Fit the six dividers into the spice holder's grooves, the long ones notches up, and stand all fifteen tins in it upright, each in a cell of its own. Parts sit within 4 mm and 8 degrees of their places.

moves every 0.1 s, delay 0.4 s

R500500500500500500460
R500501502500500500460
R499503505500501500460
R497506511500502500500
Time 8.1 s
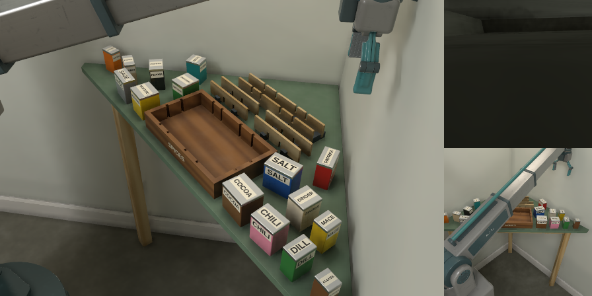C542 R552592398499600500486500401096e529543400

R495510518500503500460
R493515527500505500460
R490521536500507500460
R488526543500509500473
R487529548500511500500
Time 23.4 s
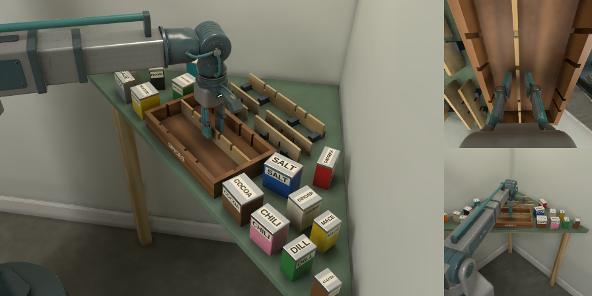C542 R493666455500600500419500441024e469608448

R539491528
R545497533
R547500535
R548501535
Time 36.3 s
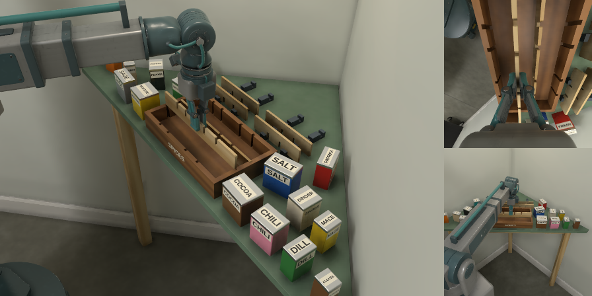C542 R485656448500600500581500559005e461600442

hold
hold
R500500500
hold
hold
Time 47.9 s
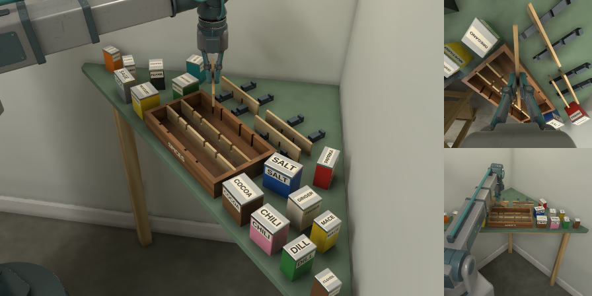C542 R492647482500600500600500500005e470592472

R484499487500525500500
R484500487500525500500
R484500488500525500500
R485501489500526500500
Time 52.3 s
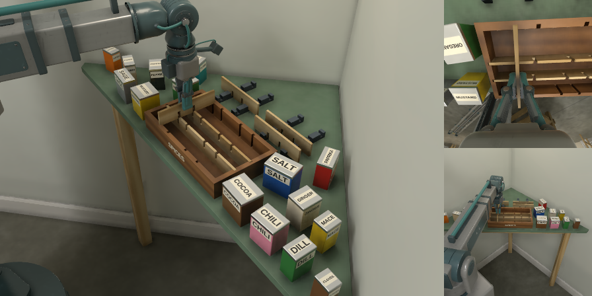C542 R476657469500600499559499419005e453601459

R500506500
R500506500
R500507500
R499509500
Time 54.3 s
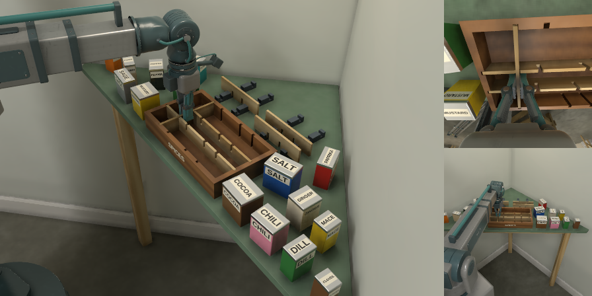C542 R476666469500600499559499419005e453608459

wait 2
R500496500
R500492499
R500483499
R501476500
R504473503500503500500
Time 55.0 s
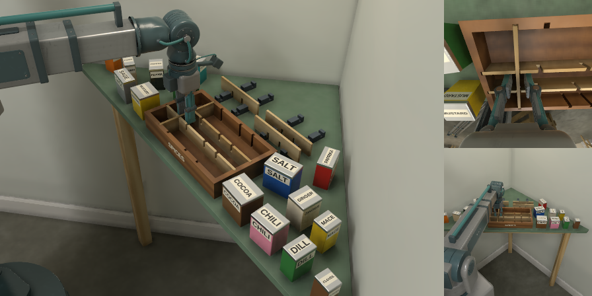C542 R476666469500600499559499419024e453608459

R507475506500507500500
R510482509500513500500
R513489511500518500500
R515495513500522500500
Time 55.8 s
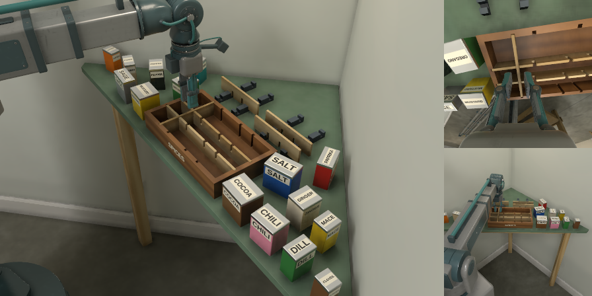C542 R479655471500600499549499413024e456599462

R518501516500523500500
R518500516500523500500
R518499515500524500500
R518500515501524500500
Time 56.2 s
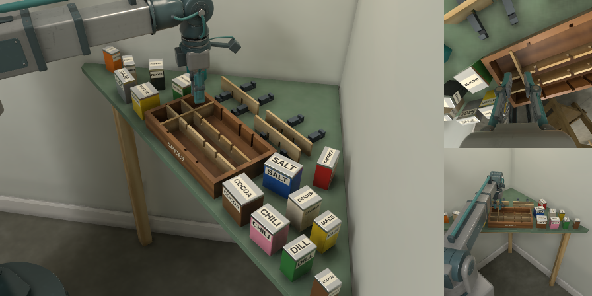C542 R484655476500600499524499403024e461599466

R518501516501524500500
R518501516501524500500
R518501517500524500500
R517500516500524500500
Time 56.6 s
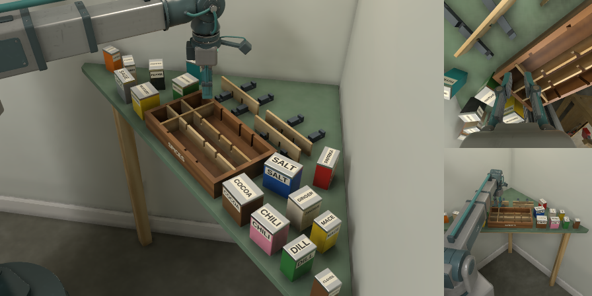C542 R490655481500600499498499400024e467599471

R517500516500523500500
R517500515500523500500
R517500515500523500500
R518500515500524500500
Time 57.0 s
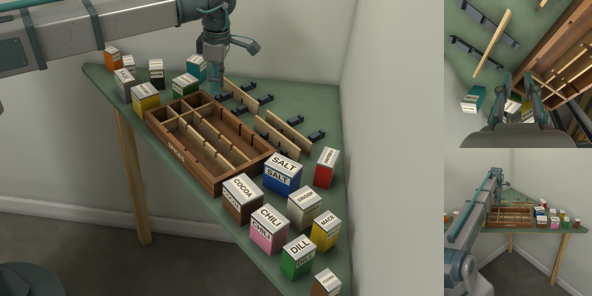C542 R496655486499600500471500404024e474599475

R518499515500524500500
R517499514500523500500
R515500513501521500500
R512502510501517499500
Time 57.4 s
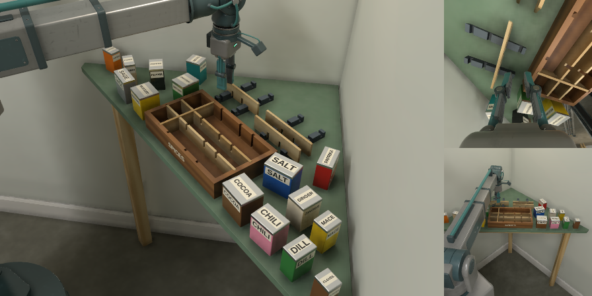C542 R501655492499600500447500415024e479599480

R510504508500513499500
R507506505500508500500
R504508503
R501507501500502500500
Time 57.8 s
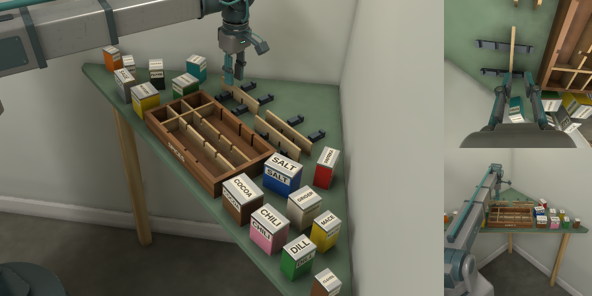C542 R507655496499600500427499432024e485599485

R500504500
hold
hold
hold
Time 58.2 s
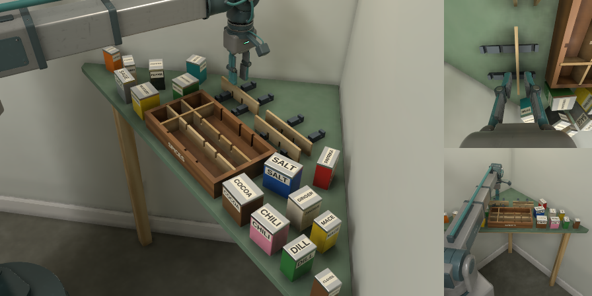C542 R510657498499600500419500441024e488600487

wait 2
R500502500
R500505500
R501510500
R501514499
R501518499
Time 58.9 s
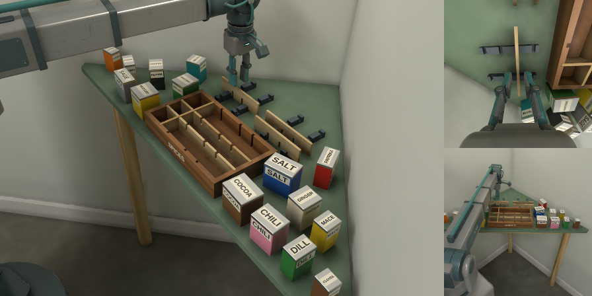C542 R510658498500600500419500441024e487601487

R501519500
R500516500
R500512500
hold
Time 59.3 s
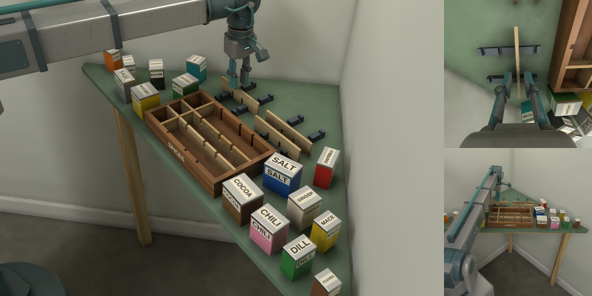C542 R510661498500600500419500441024e488603487

hold
hold
hold
R500500500500500500476
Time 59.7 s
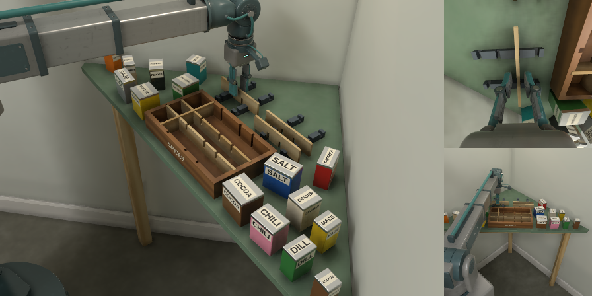C542 R510666498500600500419500441024e488608487

hold
hold
hold
hold
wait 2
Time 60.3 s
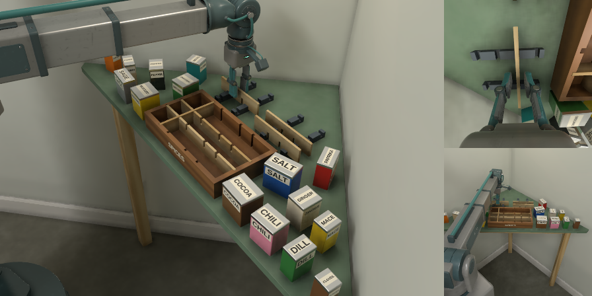C542 R510666498500600500419500441023e488609487

hold
hold
hold
R500497500
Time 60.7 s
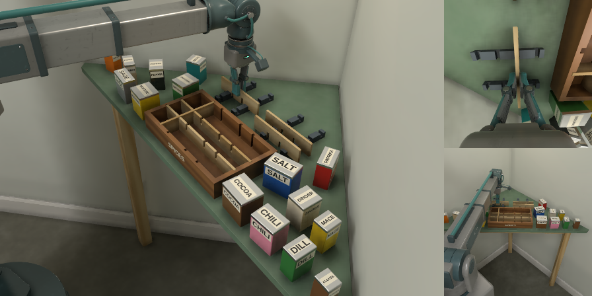C542 R510666498500600500419500441005e488609487

R499492500
R500483500
R500474499
R500463499
R498456498500499500500
R495461495500494500500
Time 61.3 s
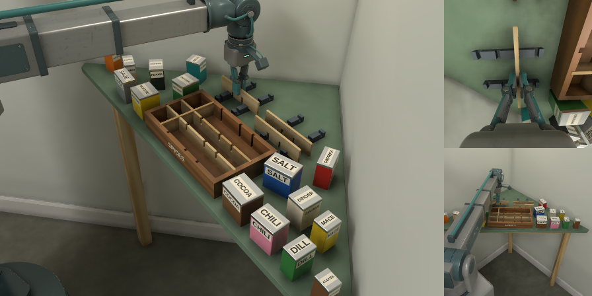C542 R510665498500600500419500441005e488608487

R492471490500487500500
R489484485500481500500
R487491482500478500500
R485495480500476500500
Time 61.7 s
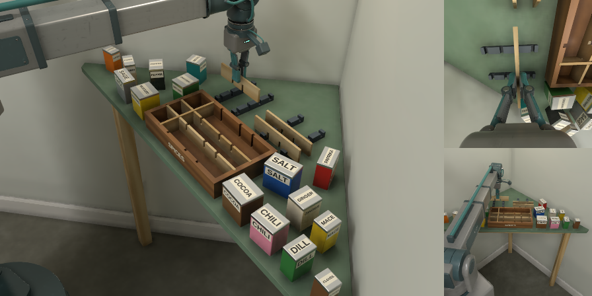C542 R510653498500600500419500441005e487599486

R484497480500475500500
R484499481500475500500
R484500481500475501500
R485500481499475501500
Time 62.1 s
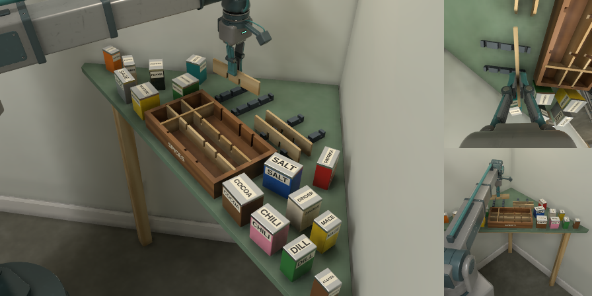C542 R506648493500600501433500426005e484593483

R485500479499475500500
R485500479500475500500
R484500479500475500500
R484499480500475500500
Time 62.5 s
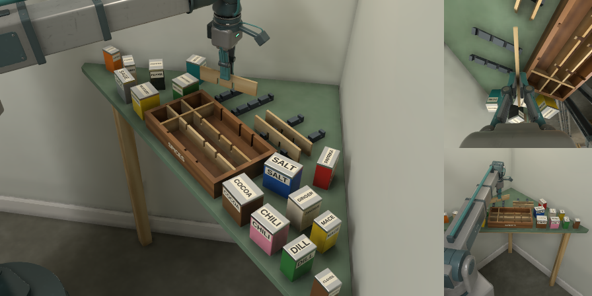C542 R501647487499600501456500410005e479592477

R484499481500475500500
R483499480500475500500
R483500480500475500500
R483500479500475500500
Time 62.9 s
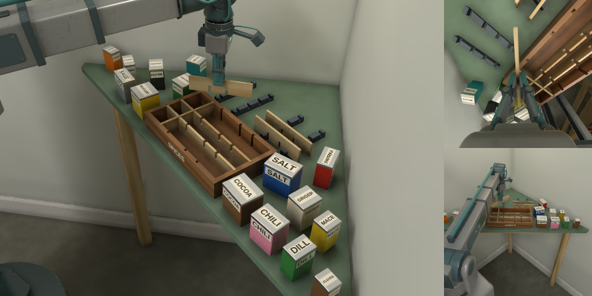C542 R496647480499600500483500401005e474592471

R483501480500475500500
R484500480500475500500
R485500480499475500500
R486499481499476500500
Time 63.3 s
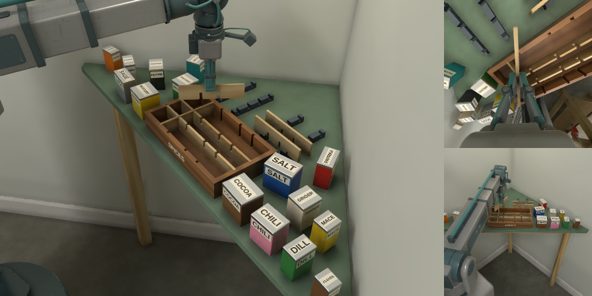C542 R490647474499600500511500401005e468592465

R487500483499477500500
R490502487500481500500
R493505490500485500500
R496511493
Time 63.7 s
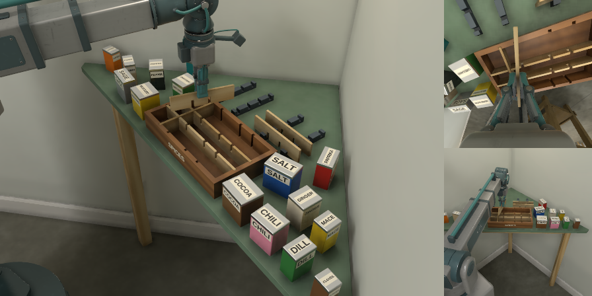C542 R485647467500600500539500408005e463592459

R498516495
R499517497
R499515498
R499510499
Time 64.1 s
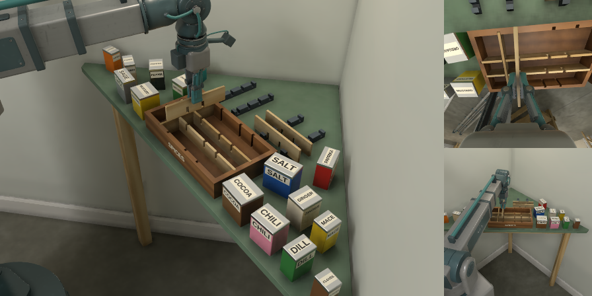C542 R482648463500600499557500418005e459593454

hold
hold
hold
hold
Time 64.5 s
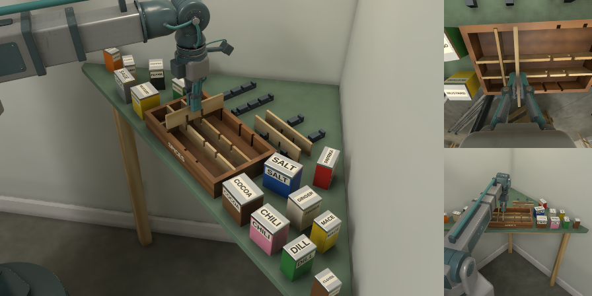C542 R482653462500600499559500419005e458597453

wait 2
R500501501
hold
R500502501
R501503500
R501503500
R501503500
R500503500
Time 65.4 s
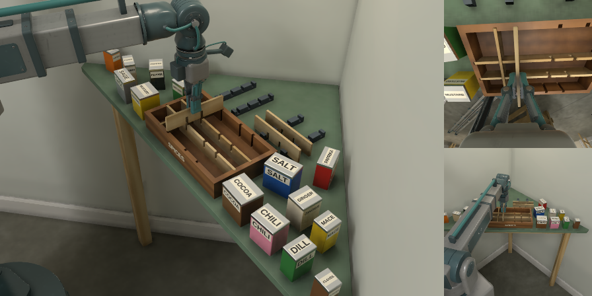C542 R482654462500600499559500419005e458598453

R499503500
hold
hold
hold
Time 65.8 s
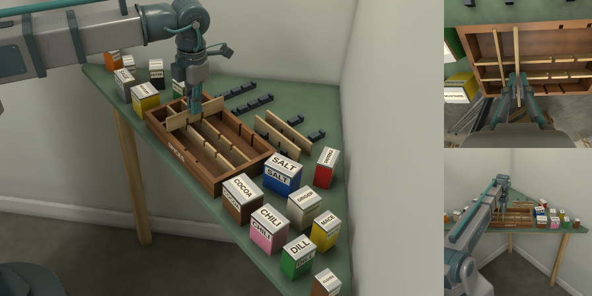C542 R482655462500600499559500419005e458599453

hold
hold
hold
hold
R500503500501500500500
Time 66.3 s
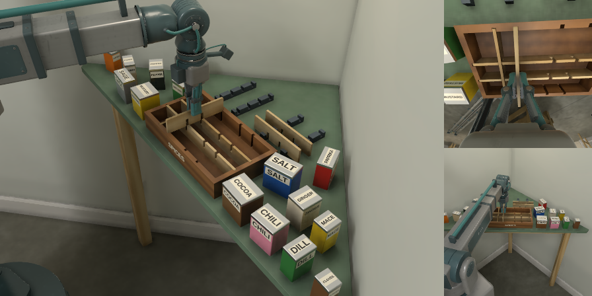C542 R482656462500600499559500419005e458600453

R500505500
R501508499
R501509499501500500500
R501509499
R500507499
R500506500
R500505500
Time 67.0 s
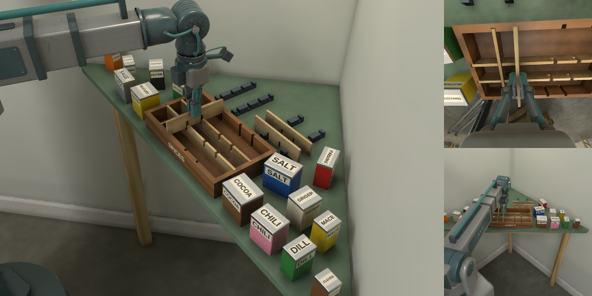C542 R482657462500600500559500419005e458601453

R500506499
R500507499
R500509499
R501510499
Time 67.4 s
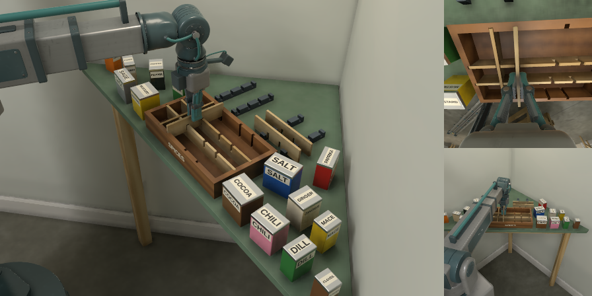C542 R482660461500600501559501419005e458603453

R501510499
R501509500
hold
hold
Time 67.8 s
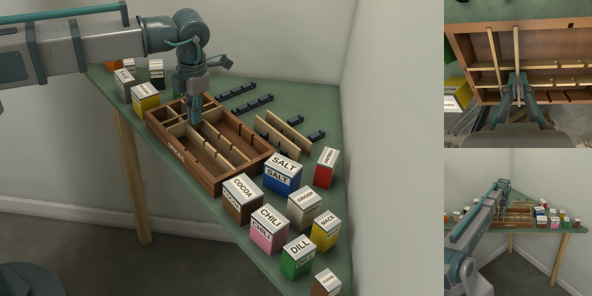C542 R482662461500600501559501419005e458605452

hold
R500501499
hold
hold
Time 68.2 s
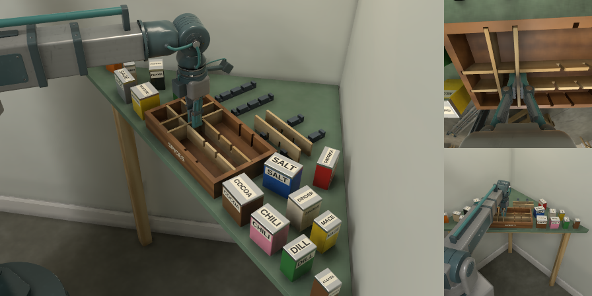C542 R482665461500600501559501419005e458607453

R500501499500500500500
hold
hold
R500501499500500500518
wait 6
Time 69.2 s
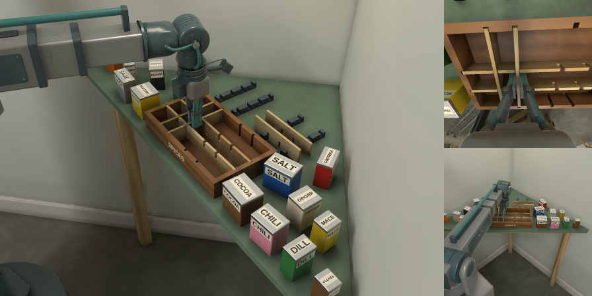C542 R482665461500600501559501419006e458607452

hold
R501496500
R501492500
R501482500
R501475500500499500500
R506474500500494500500
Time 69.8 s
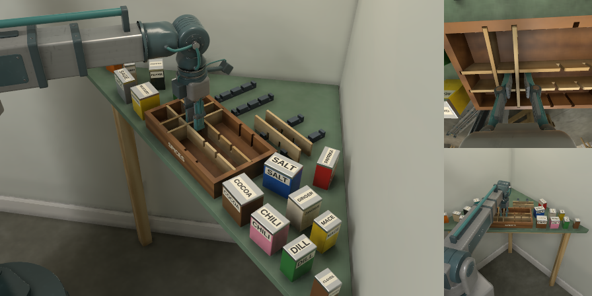C542 R482665461500600501559501419024e458607452

R513479500500489500500
R521488500500482500500
R528495499500478500500
R531499498499476500500
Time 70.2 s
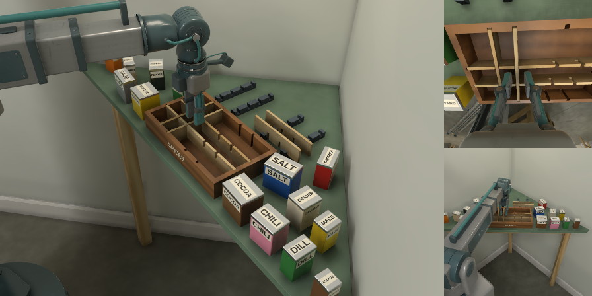C542 R482659461500600501559501419024e458604452

R532501496499475500500
R531501496499475500500
R531500496500475500500
R531500497500475500500
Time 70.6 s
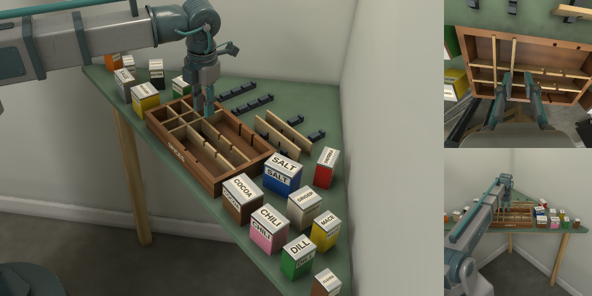C542 R489655461500600501574501432024e464599452

R532500498500475500500
R533501499500475499500
R533501498500475499500
R533501497500475499500
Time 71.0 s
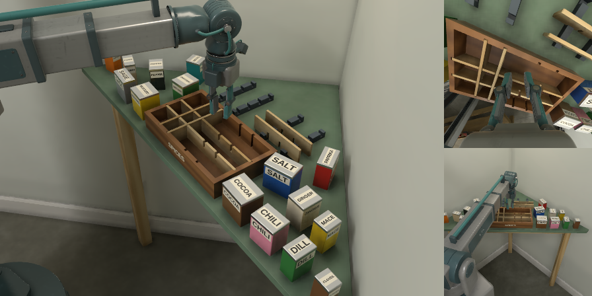C542 R499655460500600500590501455024e474599452

R533500496500475500500
R533500496500475500500
R534499497500475500500
R534500497499475500500
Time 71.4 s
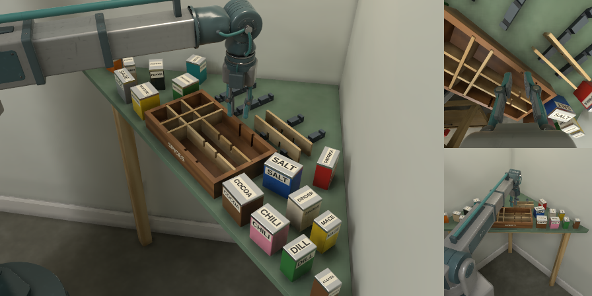C542 R510655459500600500598500482024e484599452

R533500497499475499500
R532500496500475499500
R531500496500475500500
R531500497500476500500
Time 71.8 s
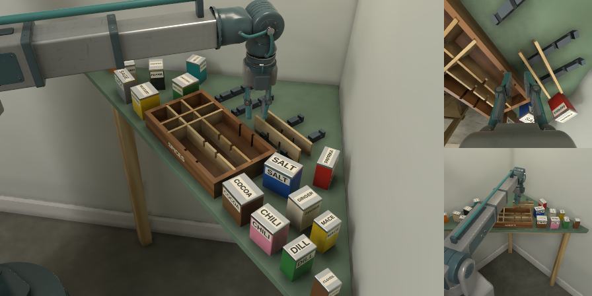C542 R520655458500600500599500511024e495599451

R530501498500477500500
R525501499500481500500
R519502499500485500500
R512504499500490500500
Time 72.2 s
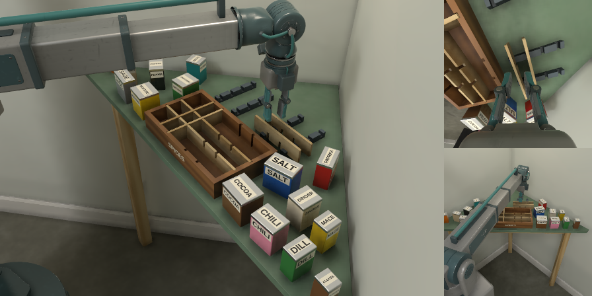C542 R531655457500600500593500538024e506599451

R506507498
R502506499
R500504499
hold
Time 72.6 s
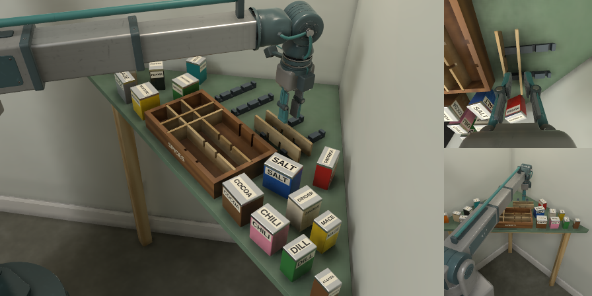C542 R539656456500600500583500557024e514599451

hold
hold
hold
hold
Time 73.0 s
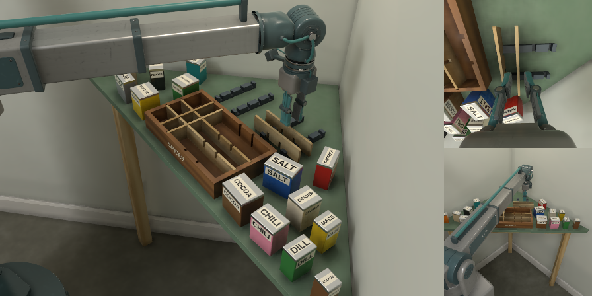C542 R540658456500600500581500559024e516601450

R500503501
R500506501
R499511501499500499500
R499516500
R499519500
R500520500
R500517500
R500512500
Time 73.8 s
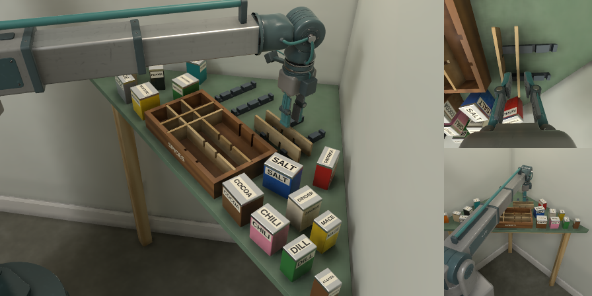C542 R540659456500600500581500559024e516602451

hold
hold
hold
hold
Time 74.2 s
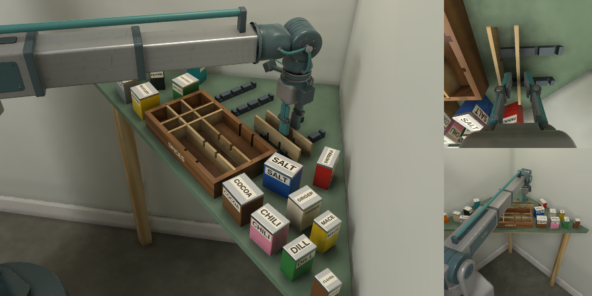C542 R540665456501600499581500559024e515608451

R500500500500501500476
hold
hold
hold
hold
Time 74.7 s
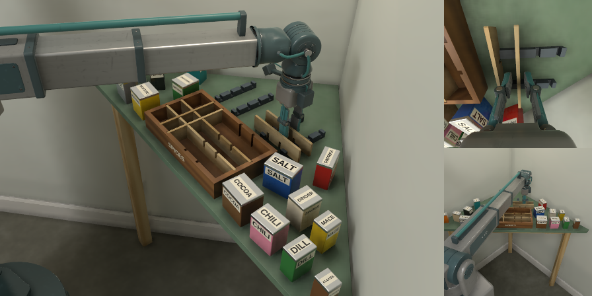C542 R540667456501600499581500559024e515609451

hold
hold
hold
R500497501
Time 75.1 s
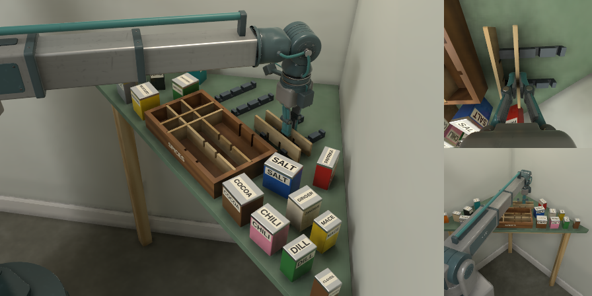C542 R540667456501600499581500558005e515609451

R500494501
R500490501
R500488501
R500485501
R500481501
R500473501
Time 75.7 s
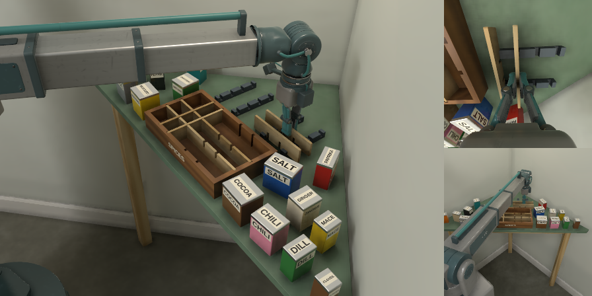C542 R540666456501600499581500558005e515609451

R500466500
R496465500500503500500
R491467499500507500500
R484477497500513500500
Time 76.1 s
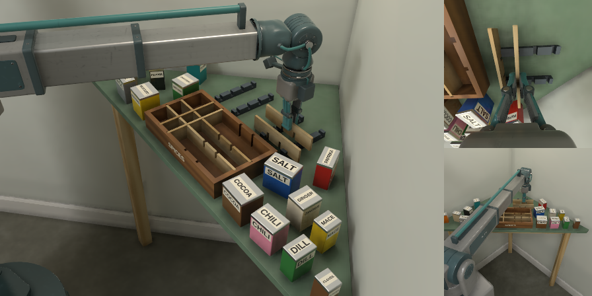C542 R540662457501600499581500558005e515605451

R481486496500518500500
R478494494500522500500
R476498494500524500500
R475499493500524500500
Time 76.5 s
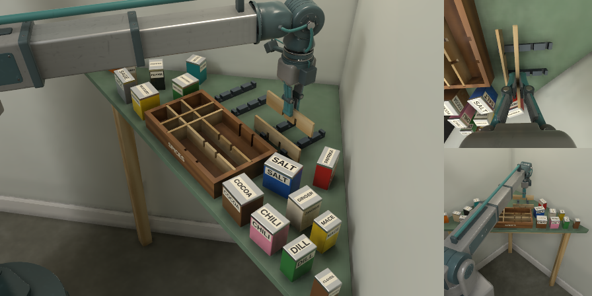C542 R539651457501600499583500556005e514595451

R475499494500524500500
R476500494500524501500
R476501494500524501500
R476501494501524501500
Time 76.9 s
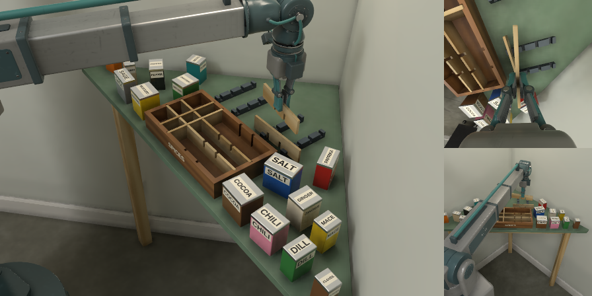C542 R532647455501600499593500537005e507592450

R476500493500524500500
R476500493500524500500
R477500493500524500500
R476500494500524500500
